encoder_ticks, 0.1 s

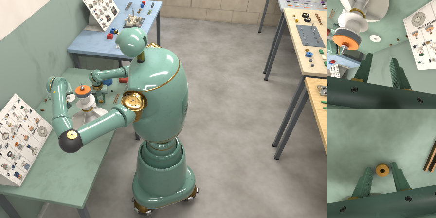R joints 42 30 -43 104 90 -130 -18, 464 -190 736, 0 0 -100, -93 -36 0, 38. L joints 114 62 -83 122 120 -74 29, 493 162 1073, 37 -52 -77, 81 58 0, 36. Torso joints 249. Base. Camera -220 1119 1992, 13 -72 -69, -98 -19 0
2522,2391,1554,3229,3073,564,1846,38,3341,2755,1108,3439,3411,1206,2379,36,249,0,0,2048

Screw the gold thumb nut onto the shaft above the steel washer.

2519,2391,1554,3228,3069,567,1843,38,3341,2755,1108,3439,3411,1206,2379,36,249,0,0,2048
